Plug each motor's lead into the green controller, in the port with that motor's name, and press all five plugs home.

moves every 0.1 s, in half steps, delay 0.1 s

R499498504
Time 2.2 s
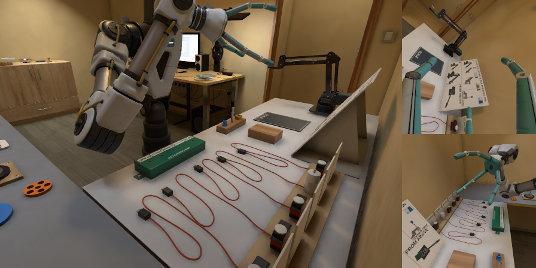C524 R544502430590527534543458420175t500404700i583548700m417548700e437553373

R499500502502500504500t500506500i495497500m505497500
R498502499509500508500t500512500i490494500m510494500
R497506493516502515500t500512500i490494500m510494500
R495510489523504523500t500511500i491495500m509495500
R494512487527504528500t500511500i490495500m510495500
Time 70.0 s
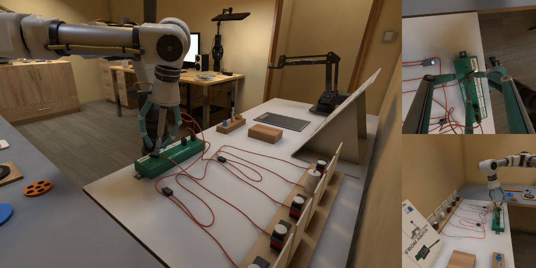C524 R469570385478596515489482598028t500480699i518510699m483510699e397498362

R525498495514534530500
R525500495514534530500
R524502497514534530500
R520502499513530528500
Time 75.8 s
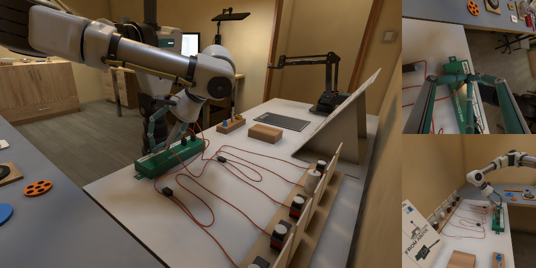C524 R466572388444580521492470595008t500487698i504502697m489508699e421494359

R494486498503488488500t500516494i489493495m518482490
R491480496505482477500
R489476495507476471500i491494496
R489476495509472468500
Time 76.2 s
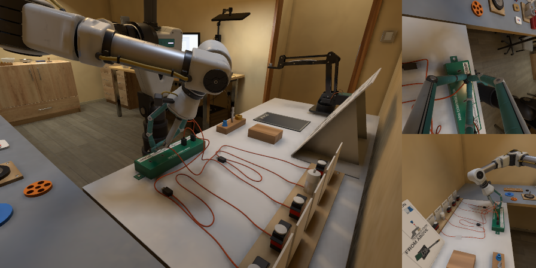C524 R466570387448583519485469594006t500487698i502501697m489508699e417493359

R488478497510470466500
R489480498510468466500i492495496m518481490
R491482499510468466500
R493484500509468465500
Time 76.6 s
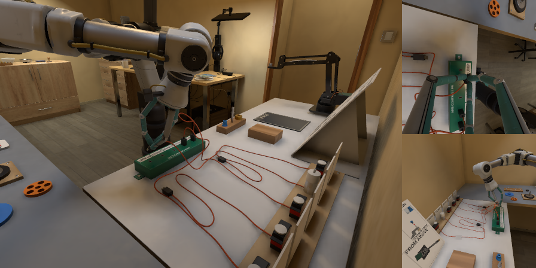C524 R465568386462591516464469588006t500487698i502501697m489508699e405493360

R496486499509470465500t499517494i493496497m518480490
R498488503510470466500
R499492504510470466500
R501494506510470466500t499517493i494496498m518480489
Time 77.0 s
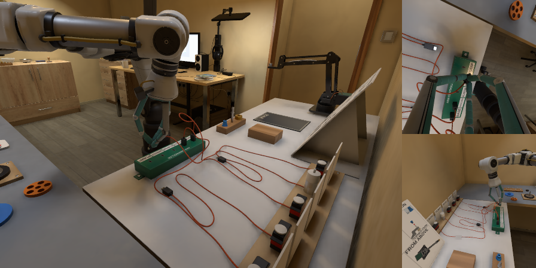C524 R465566386478596516443474578006t500487698i502501697m489507699e393495363

R502496508509470465500
R503498509509470465500
R506498513509470465500t499517493i495497498m519479488
R507500514510470466500
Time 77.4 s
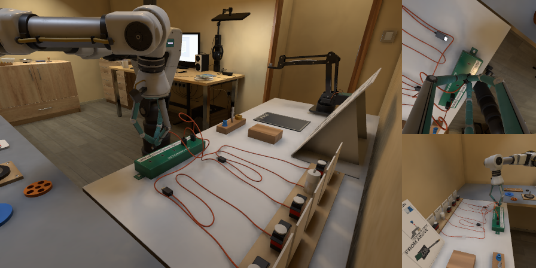C524 R466566387494598519426483565006t500487698i502501697m489507699e382498367

R511502517511470464500
R512504518511470464500t499518494i496498499m519478489
R515504522510470463500
R517504525509470465500
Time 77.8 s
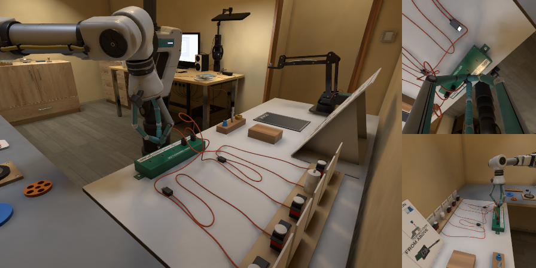C524 R469566389510596525413496550006t500487698i502501697m489507698e373501371

R520506528509470465500t499518493i496498499
R522506529510470466500
R522506529509472468500t499519493i497498499m519479488
R518506527508476474500
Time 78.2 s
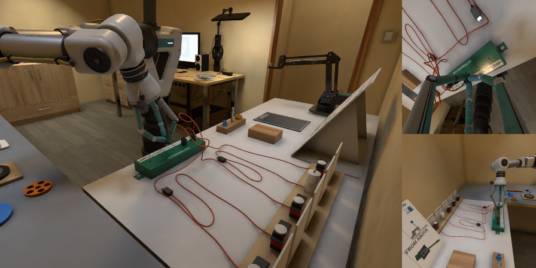C524 R473567394523591533407512534006t500487698i502501698m489507698e368503375

R516504523506482480500
R511506517504490486500
R506506509
R501508506
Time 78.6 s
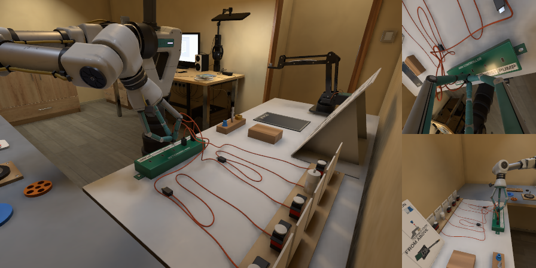C524 R477568398531586540405523523006t500487698i502501698m489507698e366504376

hold
hold
hold
hold
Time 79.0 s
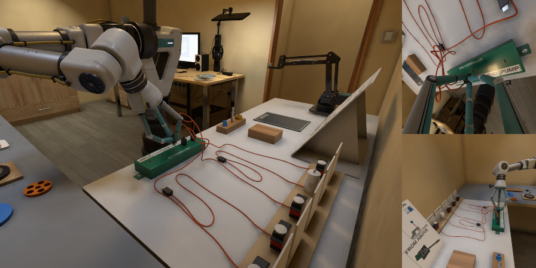C524 R477569398532586540406524523006t500487698i502501698m489507698e365504377

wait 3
R499506502498500503500
R500516500498500506500
R500520500
R499518502
R499514504
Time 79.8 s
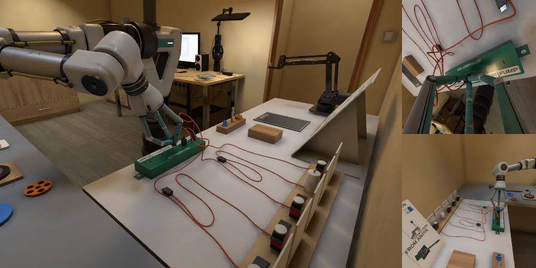C524 R477572398530587540405522523006t500487698i502501698m489507698e366504376

R500512507
R502510508497500501500
R501510506496500502500
Rt499521492i495496498m522477487
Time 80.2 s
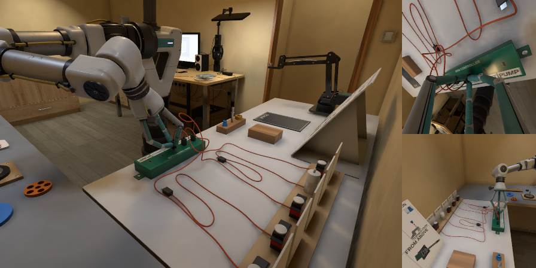C524 R477574398530587540405522523006t500487698i502501698m489507698e367505376

Rt499523491i492494497m525475485
Rt499525489i490493495m528474482
Rt499524490i490493496m527474483
Rt499523491i491493496m525475484
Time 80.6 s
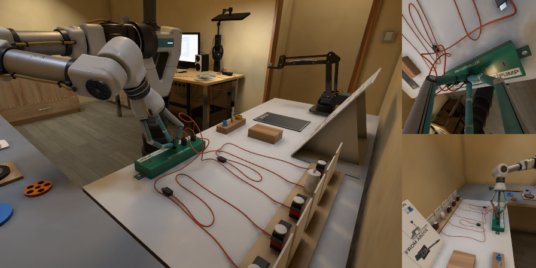C524 R477574398529588539405521523006t500487698i502501697m489507698e367504375

Rt499523491
R502508504t499523491i492494497m525474484
R502512504498500503500t499523491
R501516506t499523491
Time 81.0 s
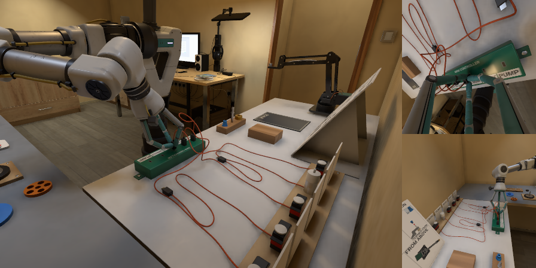C524 R477575398529588539405521523006t500487697i502501697m489507698e367504375

R501516506496500502500t498523491i493494497
R499516504500500500500t498523491
R499512502505500496500t498523491
R497510501506500494500t498523491i494495498m525474484
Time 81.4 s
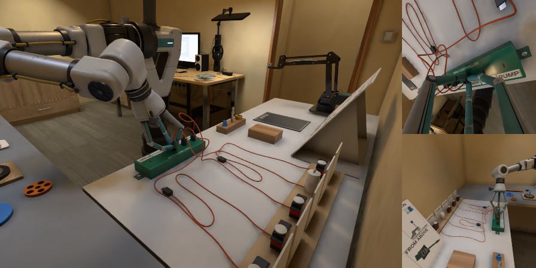C524 R477576398528588538405521523006t500487697i502500697m489506698e368504375

Rt498523491
Rt498523491
Rt498523491
Rt498523491
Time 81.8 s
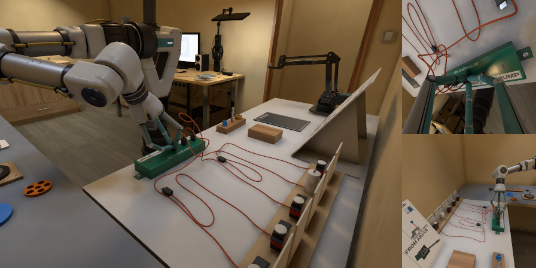C524 R476576398531586541405523523006t500487697i502500697m488506698e366505376

Rt498523491
R501506503500500500500t498522491i495495498m524475485
R501500503503500499500t499518493i497497499m520478488
R501496503t499516494i498498499m518481490
R501494503t499515495m516482491
R501494503501500498500t499514496i499499500m515483492
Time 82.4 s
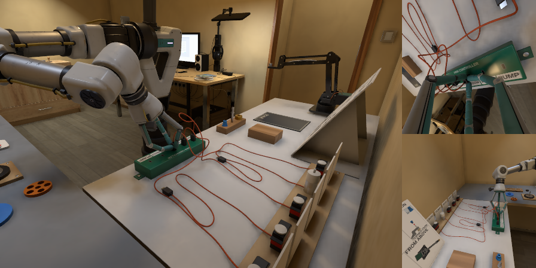C524 R476576398531585542405523524006t500487698i502500697m489507698e366505376

Rt499511497i501500500m512486494
Rt499508498i502501501m509489496
Rt499508498m508489496
Rt499509497m509489495
R499498504t500504499m505494498
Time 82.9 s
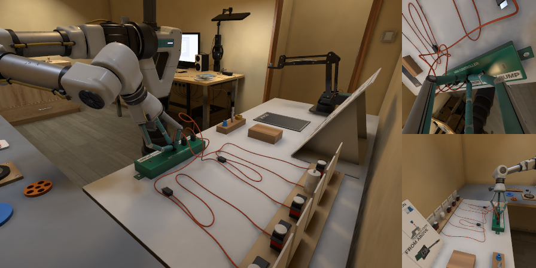C524 R476576398531585542406523524009t500486698i504501698m488508699e366505376

Rt500500499i499500500m500499500
R496492499498502503500t500499500i500500499m499500500
R491480492497506508500t500499500i501501500m498500500
R487462480497514515500t500498500i503501500m498501500
R480444468497522522500t500498500i503502500m498501500
R480434458497528527500t500496500i507504500m498501500
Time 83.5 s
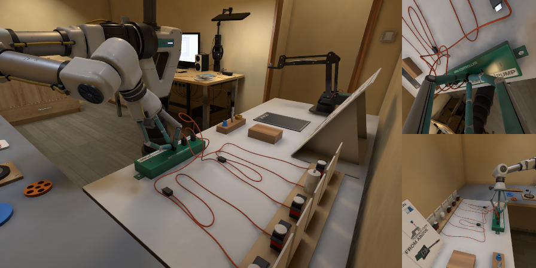C524 R475573396530587540406520526012t500484698i505502698m486508699e365505377

R482432455496532531500t500498501i510506501m498501500
R489436452495534533500i509506501
R496442452494534534500t500500501i505504501
R503450452494534534500t500499500i502502501m499500500
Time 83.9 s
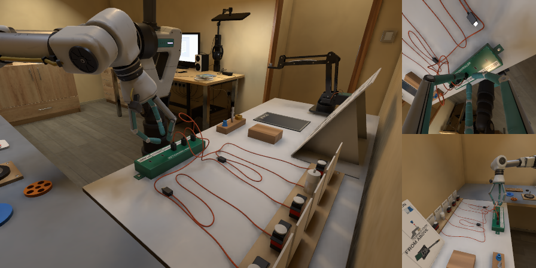C524 R472563388522591534410505542024t500481699i515508699m484510699e368503375

R509458453496534536500e559474465
R515468455497534534500e564470465
R520474455495534533500
R524482456494534534500
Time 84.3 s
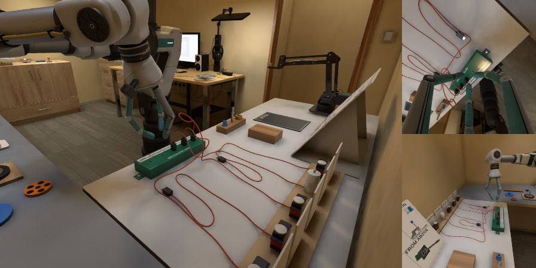C524 R472556379510595529420490560027t500480699i517510700m483510699e378499369

R527488455494534534500
R530496458494534534500
R532502462494534534500
R534510463495532533500
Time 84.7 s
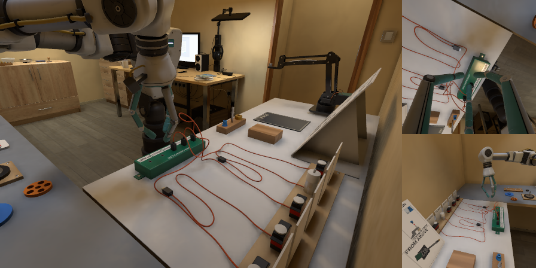C524 R475554371496596526437477574027t500480699i517510700m483510699e390494364

R535514465495532533500
R536520466495534533500
R537526469492534533500
R536532471492534533500
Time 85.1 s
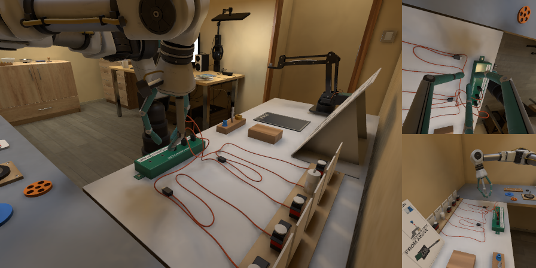C524 R480557364482595527458468585027t500480699i517510700m483510699e405492361

R534536474492534533500e588498493
R533540476495534533500e589504496
R530546479495534533500e589510499
R528550483495534533500
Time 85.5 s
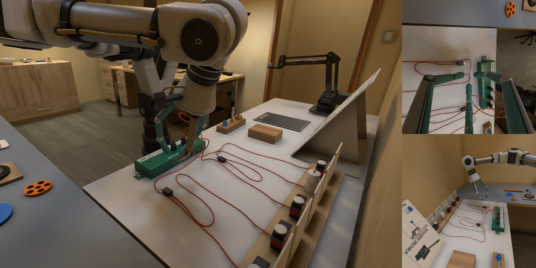C524 R485562359470591529482465592027t500480699i517510700m483510699e420491359

R523554487492534533500
R517554489494532532500
R513552492493530529500
R508544496495524523500
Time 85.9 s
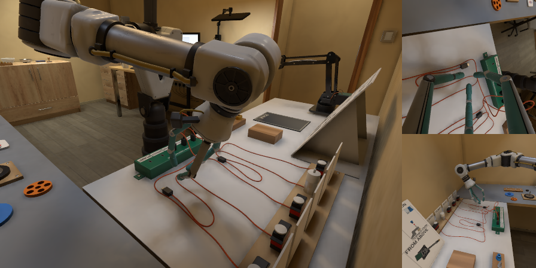C524 R488571357458584534507466594027t500480699i517510700m483510699e434495359

R504534501496518517500
R502522501498512511500
R501512503
hold
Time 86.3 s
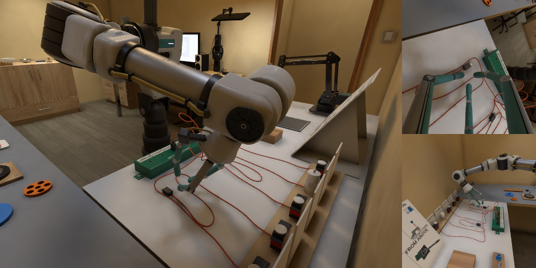C524 R489578356453580538523470593027t500480699i517510700m483510699e441499360

hold
hold
R487498506
R471498507500502500500
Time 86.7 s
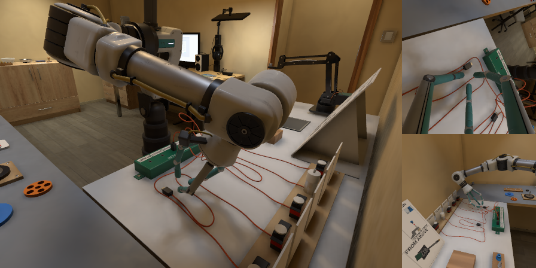C524 R489578356453580538524470592027t500480699i517510700m483510699e442499360

R453500510500506500500
R445506511500508500500
R450516510500510500500
R464524507500510500500
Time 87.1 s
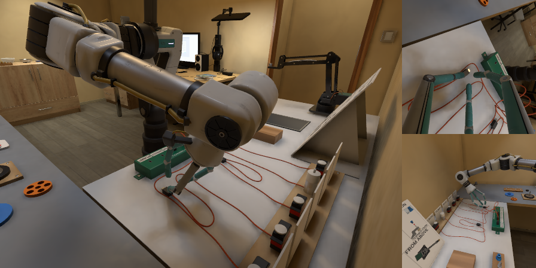C524 R482579357454580539527470592027t500480699i517510700m483510699e435499359

R481524504500508500500
R492518504500506500500
R503510509
R510502514
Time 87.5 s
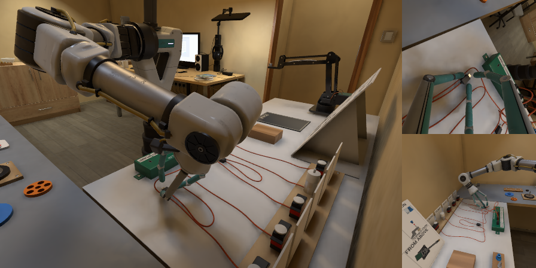C524 R479583358456580541531470590027t500480699i517510700m483510699e430501359

R514498519
R517498518
R514500512
R511502502
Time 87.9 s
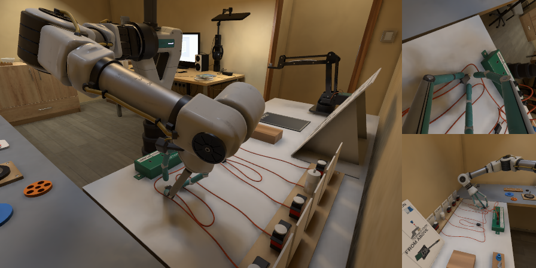C524 R481584360456580541531470590027t500480699i517510700m483510699e431502359

R507506497
R502510497
hold
R500506500t500499501
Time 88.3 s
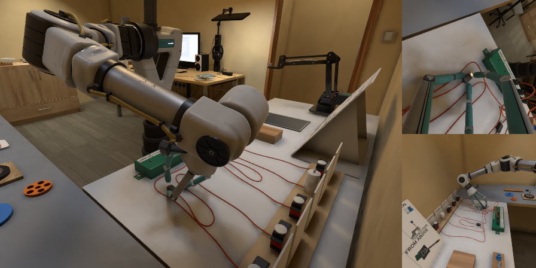C524 R482585360456580542531470590026t500481699i517510700m484510699e432502359

Rm499500501
hold
Rt500497501m498499501
Rt500496502
Rt500503501i495497500m503496500
hold
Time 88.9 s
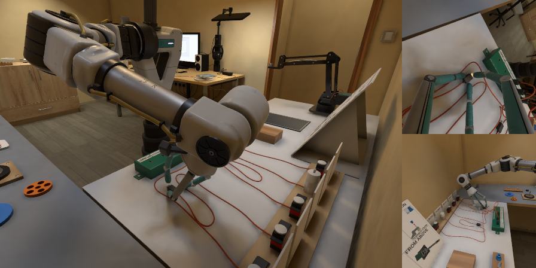C524 R482585359456580541531470590024t500483699i517510700m484511699e433502359

Rt500504500i495497500m504497500
Rt500499500i495497500m499499500
Ri495497500
Ri495497500
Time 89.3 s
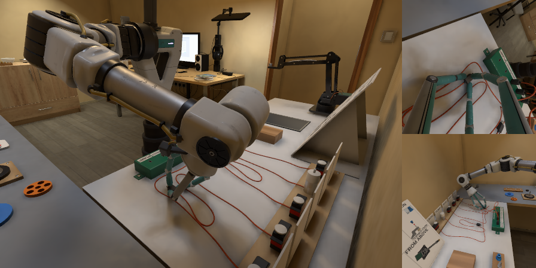C524 R482585359456580541531470590015t500486699i510506700m487509699e433502359

Ri498499499m501498500
Rt500505499i492496497m507495498
Rt500506498i491495496m509494497
Rm508495497
Ri490495496m507495497
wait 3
R498498503
R498490503i492496498
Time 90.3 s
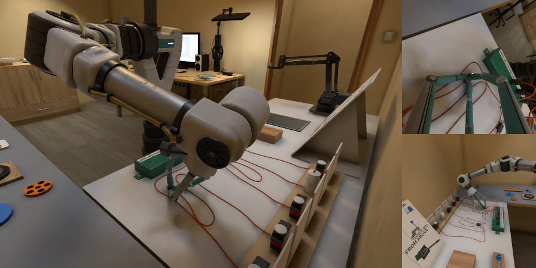C524 R482585359456580542531470590012t500486698i508504699m488508699e433503359

R498478503
R498468503t500507498i493496497m509493496
R501468503t500509497i496497498m510491495
R501478503
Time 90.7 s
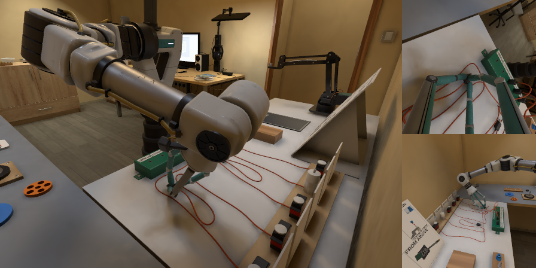C524 R482582359456580541531470590008t500487698i503502697m489508699e432502359

R501488503i497498499m510490495
Rm510490496
hold
Rm509489496
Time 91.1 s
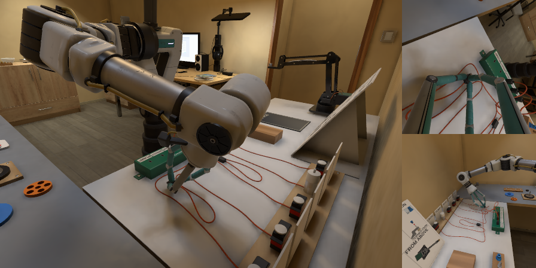C524 R482580359456580541531470590008t500487698i503502697m489508699e432501359

R499494504501500498500t500511496i495496498m512487494
R499480504502494494500t500516495i489493496m518483491
R497462505500488488500t500516494i489493495m519483490e481478500
R495440508502478479500t500516494m519482490
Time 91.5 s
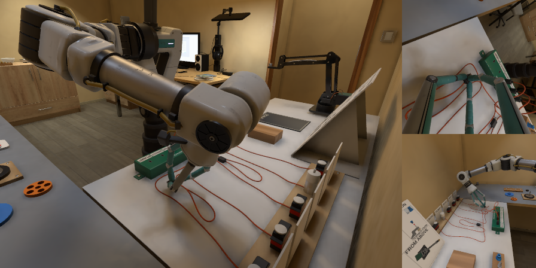C524 R482579359457580541529469591006t500487698i502501697m489508699e431500359

R491426513500472474500i491494496
R491420518503466471500
R488422521502466468500
R488426526504464469500m518481490
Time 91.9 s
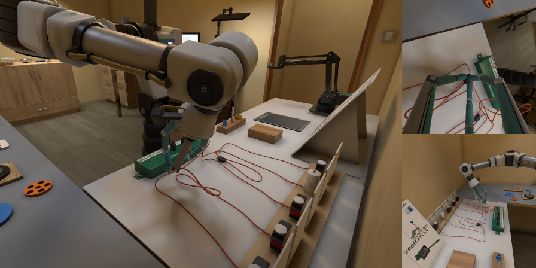C524 R482568361463586535509466593006t500487698i502501697m489508699e424494359

R486432529504466469500
R484438532504464469500
R482444534502466468500t499517494i492495497m518480489
R480452537502466468500
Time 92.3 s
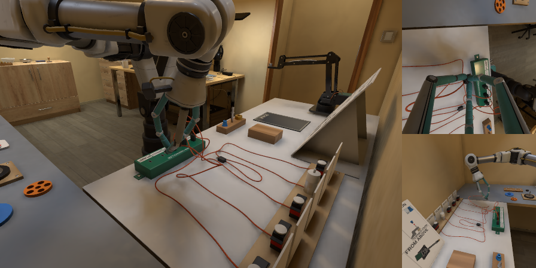C524 R480558365473592530483465592006t500487698i502501697m489507699e413491360

R480458537504466469500t499518493i491494496m520479488
R479464539504464469500t499517493i493496497m519480489
R479470539504464469500t499519493i492495497m520479488
R478476541504466469500t499518494i494496498m519479489
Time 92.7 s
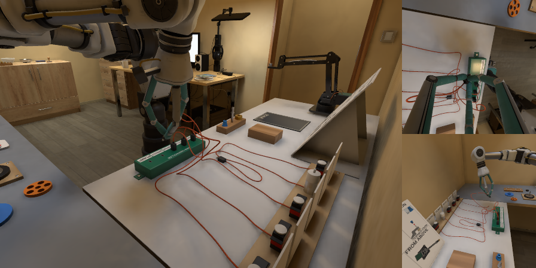C524 R477551370485595527459469586006t500487698i502501697m489507699e402491361

R476482540504466469500t499520492i491494496m522477487
R476490540505466467500t499518493i495496498m519479488
R478496541505464467500t499519492i494496497m521478487
R478502541505464467500t499518493i496497498m519478488
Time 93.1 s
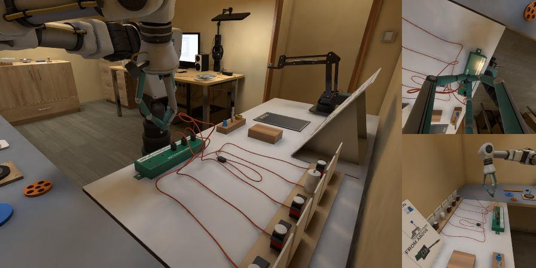C524 R475549376497596527438478575006t500487698i502501697m489507699e391494364

R480508537504466469500t499518493
R480514535502466468500t499518493m520478488
R481520533502466468500t499518493i496497499
R482528531502466468500t499518493
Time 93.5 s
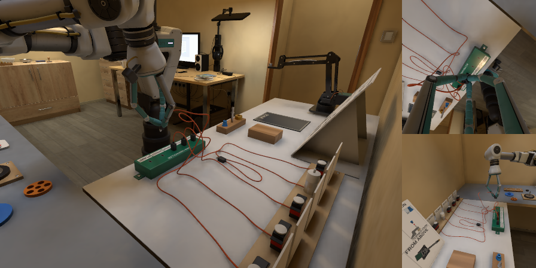C524 R472551382510595529421490560006t500487698i502501697m489507699e380498368

R482534527502466468500t499519493i497497499
R485540523503464466500
R487546520505464467500
R489550517504466469500
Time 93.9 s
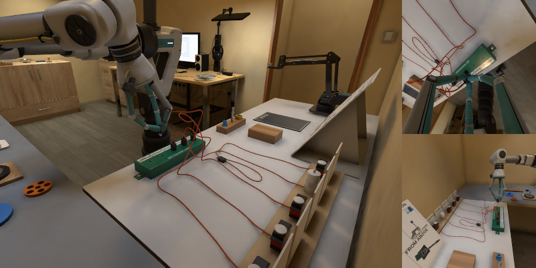C524 R470557387521592533410505542006t500488698i502501698m489507699e369502374

R492554512503470471500
R493548507502474475500
R495540504500480481500
R498530503500488488500
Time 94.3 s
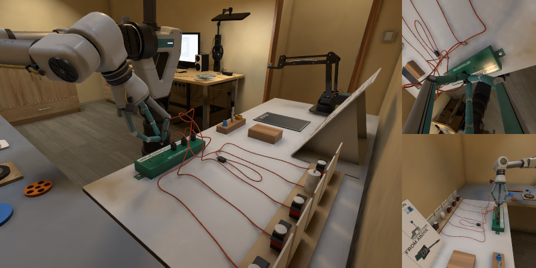C524 R469565389529587540405519526006t500488698i502501698m489507699e362505379

R501524503
R501514503499498497500
R501508503
hold
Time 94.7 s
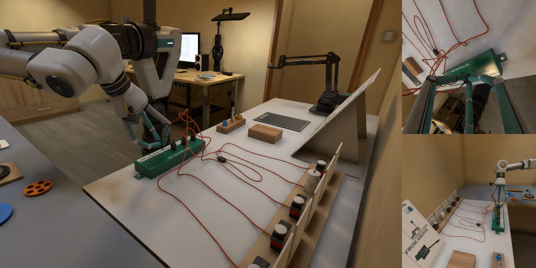C524 R469569389531586541405523523006t500488698i502501698m489507699e360505380

hold
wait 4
R501506503497500501500
R502514501496500499500t499518493i496497498
R501518503496500499500
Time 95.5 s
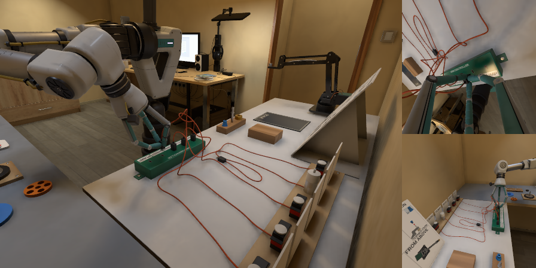C524 R469570389531586540405523523006t500488698i502501698m489507699e360505381

R501518503
R499514504
R501512506
R501510506497500501500
